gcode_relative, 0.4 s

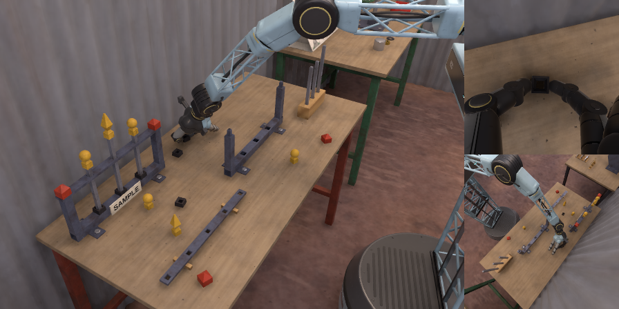R 996 -109 26, 42 -34 -84, -59 -81 3, 25, tips 0 -27 175, 30 123 159, 0 21 178, -30 123 159. Base. Camera 519 1135 964, 18 -77 -61, -97 -23 0

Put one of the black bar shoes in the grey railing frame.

G91 G1 X0.1 Y0.1 Z5.8 A0.0 B0.0 C0.0 S7.7
M100 (thumb) 0.0 7.9 -2.3
M100 (index) 0.0 -11.6 9.0
M100 (middle) 0.0 -12.2 -4.2
M100 (ring) 0.0 -11.6 9.0
